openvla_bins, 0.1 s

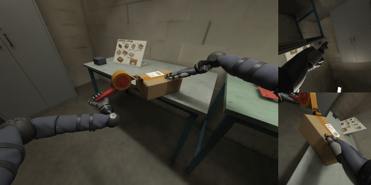R 252 -43 598, -8 78 63, -75 -46 48, 29, tips 55 104 75, 27 143 98, 4 154 101, -17 144 99, -39 120 88. L -283 -6 548, -58 -81 -9, 23 -6 -97, 0, tips 65 -95 80, 22 -45 72, 5 -41 69, -11 -40 69, -29 -45 72. Base. Head -3 34. Camera 1155, 0 -83 -56

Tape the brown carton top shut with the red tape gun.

128 128 128 128 128 128 37 128 128 128 128 128 127 128 128 128 128 128 128 128 128 128 130 138 136 132 133 121 0 128 128 128 128 128 128 128 128 128 128 128 128 128 128 128 128 128 128 128 128
